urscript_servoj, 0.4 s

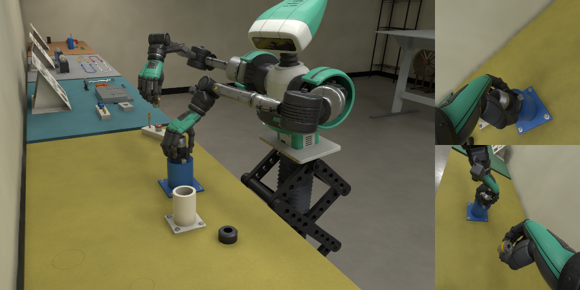R joints 109 64 -79 107 107 -72 -10, 491 -178 1094, 0 0 -100, 58 82 0, 21, tips 15 28 124, 22 64 126, 3 64 126, -12 56 122, -27 58 109. L joints 107 41 -93 118 63 -83 80, 490 65 985, -3 1 -100, -100 -2 3, 55, tips 16 -13 125, 21 -82 125, 4 -83 125, -12 -75 122, -27 -77 109. Torso joints 230. Base. Camera 851 1095 1443, -40 -84 -37, -91 42 2
servoj([1.9055, 1.1137, -1.3830, 1.8615, 1.8678, -1.2523, -0.1701]) # right
rq_move(200) # right
set_thumb([0.015, 0.028, 0.124]) # right
set_index([0.022, 0.064, 0.126]) # right
set_middle([0.003, 0.064, 0.126]) # right
set_ring([-0.012, 0.056, 0.122]) # right
set_little([-0.027, 0.058, 0.109]) # right
servoj([1.8760, 0.7115, -1.6277, 2.0628, 1.0927, -1.4506, 1.4023]) # left
rq_move(110) # left
set_thumb([0.016, -0.013, 0.125]) # left
set_index([0.021, -0.082, 0.125]) # left
set_middle([0.004, -0.083, 0.125]) # left
set_ring([-0.012, -0.075, 0.122]) # left
set_little([-0.027, -0.077, 0.109]) # left
set_torso([0.230])
set_base([0.000, 0.000, 0.0000])

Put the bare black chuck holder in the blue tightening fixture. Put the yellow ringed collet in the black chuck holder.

servoj([1.9066, 1.1159, -1.3820, 1.8650, 1.8681, -1.2528, -0.1682]) # right
rq_move(240) # right
set_thumb([0.017, 0.054, 0.115]) # right
set_index([0.020, 0.045, 0.119]) # right
set_middle([0.004, 0.053, 0.122]) # right
servoj([1.8738, 0.6984, -1.6317, 2.0634, 1.0815, -1.4756, 1.4366]) # left
rq_move(148) # left
set_thumb([0.019, -0.057, 0.110]) # left
set_index([0.020, -0.055, 0.120]) # left
set_middle([0.004, -0.068, 0.122]) # left
set_ring([-0.012, -0.073, 0.122]) # left
set_little([-0.027, -0.078, 0.109]) # left
set_base([0.000, 0.000, -0.0001])
